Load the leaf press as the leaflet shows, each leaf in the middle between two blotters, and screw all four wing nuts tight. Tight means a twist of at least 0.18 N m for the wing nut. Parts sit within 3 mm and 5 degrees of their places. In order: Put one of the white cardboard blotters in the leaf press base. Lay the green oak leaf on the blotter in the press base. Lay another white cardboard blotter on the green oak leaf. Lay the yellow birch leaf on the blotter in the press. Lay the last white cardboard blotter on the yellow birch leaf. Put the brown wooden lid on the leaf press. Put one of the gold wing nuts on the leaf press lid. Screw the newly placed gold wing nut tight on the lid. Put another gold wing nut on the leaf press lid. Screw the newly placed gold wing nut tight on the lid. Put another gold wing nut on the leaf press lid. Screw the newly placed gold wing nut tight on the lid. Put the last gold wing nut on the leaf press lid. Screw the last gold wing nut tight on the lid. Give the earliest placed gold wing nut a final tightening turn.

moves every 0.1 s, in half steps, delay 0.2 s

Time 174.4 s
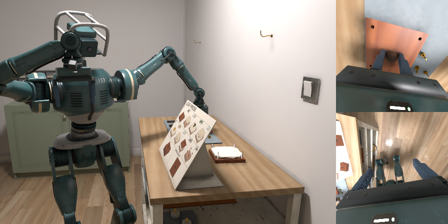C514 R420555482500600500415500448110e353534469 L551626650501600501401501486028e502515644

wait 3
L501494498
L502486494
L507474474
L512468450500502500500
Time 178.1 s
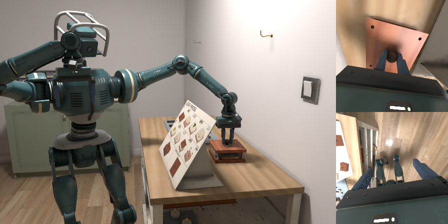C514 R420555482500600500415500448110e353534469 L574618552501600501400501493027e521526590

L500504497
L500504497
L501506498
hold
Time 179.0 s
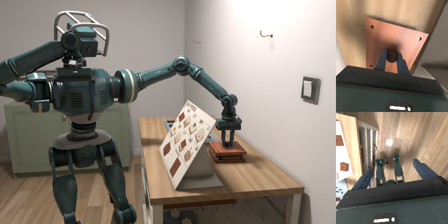C514 R420555482500600500415500448110e354534469 L574620552501600501400501493027e521527589

L500516500
L500514500
hold
hold
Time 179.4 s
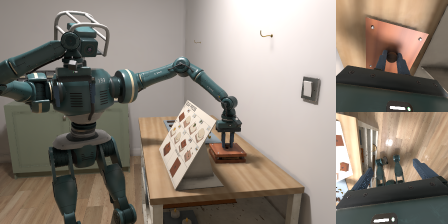C514 R420555482500600500415500448110e354534469 L574623552501600501400501493027e522529589

hold
L503500500
L508500499
L520500501
L527500502
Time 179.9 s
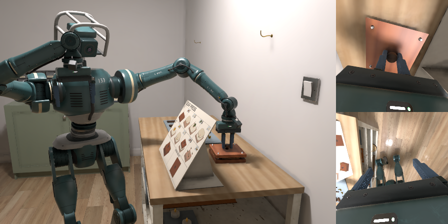C514 R420555482500600500415500448110e353534469 L575624552501600501400501493027e522530588

L524500503
L514500502
L507500501
L504502501500500500515
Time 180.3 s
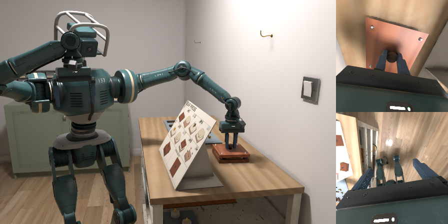C514 R420555482500600500415500448110e354534469 L579624552501600501400501493027e523533587

L503502500500500500513
hold
hold
hold
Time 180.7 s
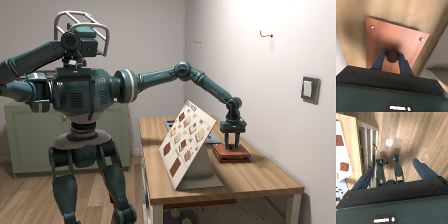C514 R420555482500600500415500448110e354534469 L580624552501600501400501493040e523534587

hold
L499482502
L498464506500496500500
L494450516500478500500
L491452532500458500500
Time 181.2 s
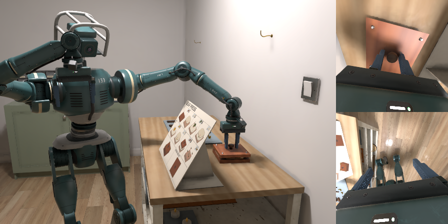C514 R420555482500600500415500448110e354534469 L579622552501600501400501493040e522532588

L489466549500430500500
L486488565500406500480
L484502571500394500500
L482506572500390500500
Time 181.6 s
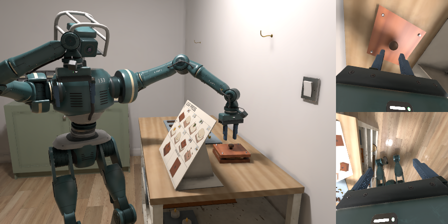C514 R420555482500600500415500448110e354534469 L578614560501600501410501457039e520523595

L482508575500390500500e484468515
L483508578500390500500e485472514
L484506579500390500500e487478524
L484506576500390500500e490482523
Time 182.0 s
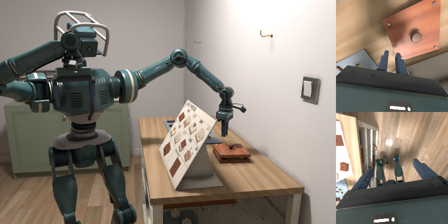C514 R420555482500600500415500448110e354534469 L574615575500600501467501406020e517516599

L484506573500388500500e489482509
L484506571500388500500e490482499
L482506572500390500500e491486495
L480508575502390501500
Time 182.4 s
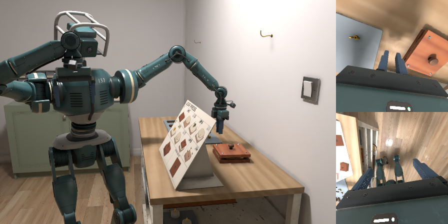C514 R420555482500600500415500448110e354534469 L571616591500600500545500411020e514512602

L481508576502390501500
L482508575500392500500
L483510568500400500500
L486512559500412500500
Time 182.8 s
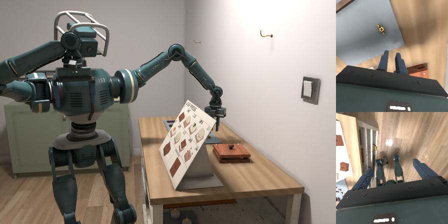C514 R420555482500600500415500448110e354534469 L568618607500600500595500469020e513510602

L490520542502436501500
L493526526502460501500
L498522511500482500500
L500514506
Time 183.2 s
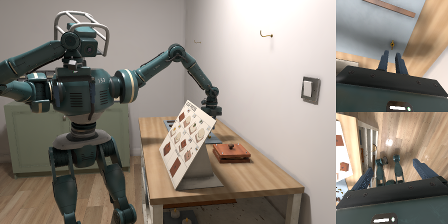C514 R420555482500600500415500448110e353534469 L565621618499600500597501525020e515513602

hold
hold
hold
L500508500500500500492
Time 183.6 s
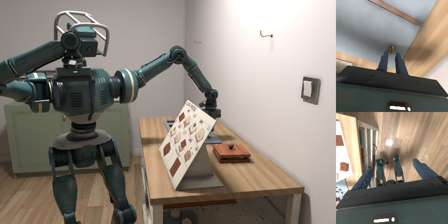C514 R420555482500600500415500448110e353534469 L565624619500600499596500529020e516514603

L500518500500498500500
L500530500
L501532498
L500528500
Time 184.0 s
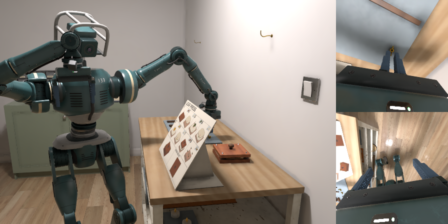C514 R420555482500600500415500448110e353534469 L565627619500600499595500530012e517516603

L499518502
hold
L498502499
hold
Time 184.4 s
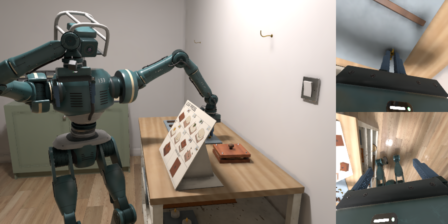C514 R420555482500600500415500448110e353534469 L565631619500600499595500530012e518519604

L500500500500500500488
hold
hold
L500500500
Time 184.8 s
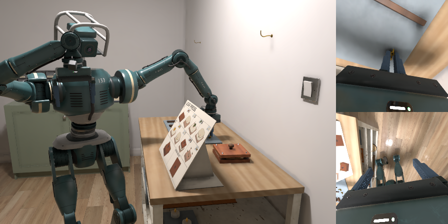C514 R420555482500600500415500448110e354534469 L565631619500600499595500530003e518519604

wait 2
L500492497500498500500
L501482490500496500500
L499472465500488500500
L498466435502480501500
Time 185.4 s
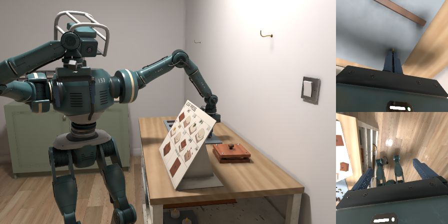C514 R420555482500600500415500448110e354534469 L565630619500600499595500531002e518517603

L498468402502470501500e481474446
L498472381500464500500e478474455
L501474371498460499500e482482460
L504476371500460500500e486490461
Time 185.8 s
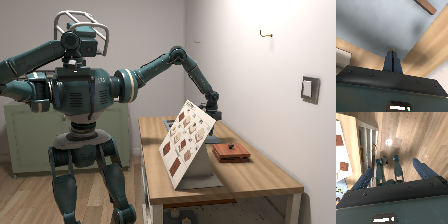C514 R420555482500600500415500448110e354534469 L564624603500600500589500546002e514512593

L504478376500460500500e493496475
L504480386500462500500e498502487
L502490412497470500500e502508491
L500502439497478500500e505512491
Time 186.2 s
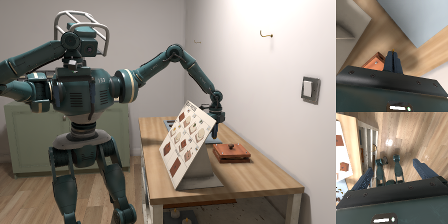C514 R420555482500600500415500448110e354534469 L565619577500600501572500569002e512511586

L498508469e505510494
L499508489500496500500e504506498
L500506500
hold
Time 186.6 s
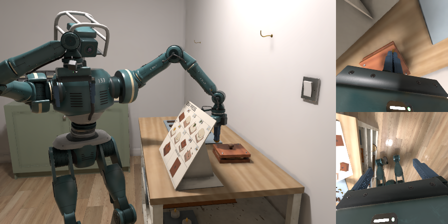C514 R420555482500600500415500448110e354534469 L564619566500600500563500578002e513513585

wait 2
L500500500
L500502500
L500506500
L500508500
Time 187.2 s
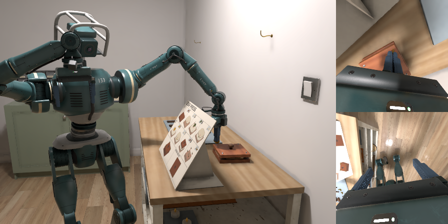C514 R420555482500600500415500448110e354534469 L564620566500600500563500578002e513513585

L499506502
L497502503
L496500505
L496500505
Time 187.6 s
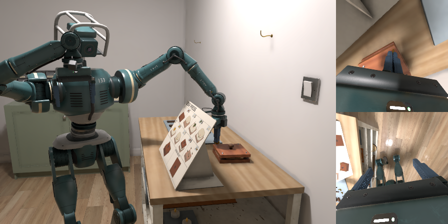C514 R420555482500600500415500448110e353534469 L564621566500600500563500578002e513514585

L497504503
L500506500
hold
hold
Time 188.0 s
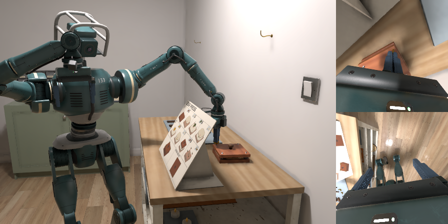C514 R420555482500600500415500448110e353534469 L564621567500600499563500578002e513514585

hold
hold
L499502502500548500500e511504530
L499504502500598500500e518510561
